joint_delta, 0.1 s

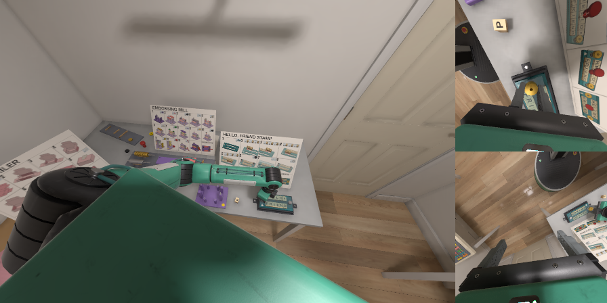R joints 47 77 -24 127 -83 114 -134, 406 -412 494, 0 0 -100, 0 100 0, 110. L joints 36 17 -71 92 39 -89 -32, 471 19 64, 0 0 -100, 99 -14 0, 25. Torso joints 842. Base. Head 29 52. Camera 120 34 827, 54 30 -78, 48 -88 0

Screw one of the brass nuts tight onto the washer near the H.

R500500500500500501500500 L514504479498514511422475 B500500500
